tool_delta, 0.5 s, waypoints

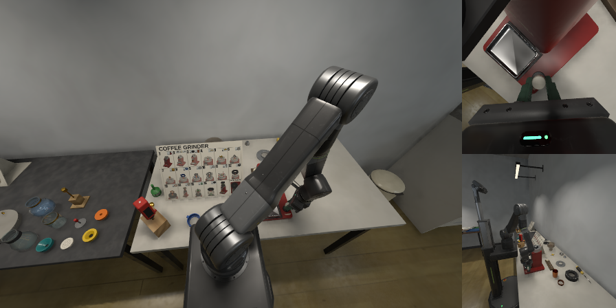R 279 756 375, -21 97 15, 58 0 82, 26. Base. Camera 816, 0 72 69, 100 0 0

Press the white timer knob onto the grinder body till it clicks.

R500499508500500500495 B500500500
